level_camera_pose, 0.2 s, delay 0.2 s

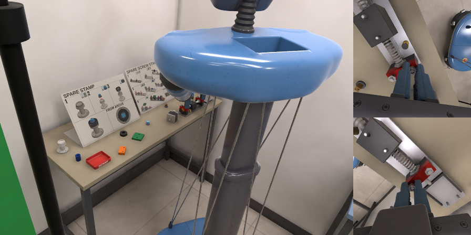R 249 856 1664, 0 100 0, -23 0 97, 12. L 134 857 1526, 0 100 1, 21 1 -98, 12. Base. Camera 1782, 4 53 85, 100 -8 0
R562714666500600500477500597012 L533714632500600501521501402012 B500500500

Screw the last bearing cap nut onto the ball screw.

R562714666500600500564500577000 L533714632500600500435501424000
